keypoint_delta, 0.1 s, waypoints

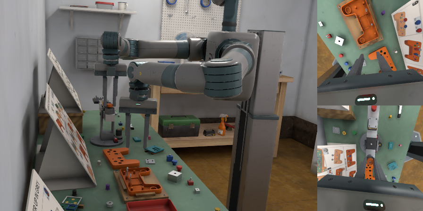R -186 314 1360, 0 100 0, 98 0 21, 26. L -56 404 1128, 0 100 0, -100 0 -3, 49. Base. Camera 503, 1 22 97, 100 -6 0

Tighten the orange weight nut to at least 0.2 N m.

R501499500525500505475500495 L500500500500500500500500499 B500500500
